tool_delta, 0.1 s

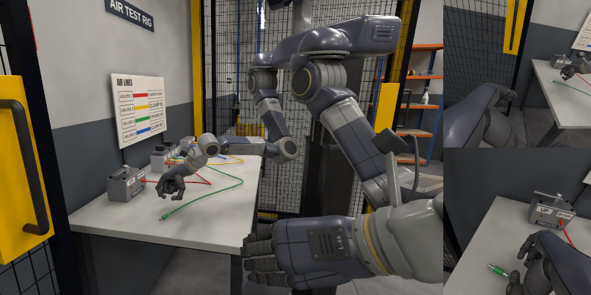R -182 380 724, -15 93 -34, -91 1 41, 11, tips 17 28 106, 18 66 108, 7 44 74, -10 40 66, -21 39 60. L 100 240 313, -2 69 72, 100 0 2, 96, tips 15 12 123, 21 -106 124, 4 -106 125, -13 -107 122, -28 -104 102. Base. Camera 430, 0 26 97, 100 0 0

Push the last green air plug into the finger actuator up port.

R502499512500501499501t500500500i500500501m500500500l500500500 L500500500500500500500 B500500500
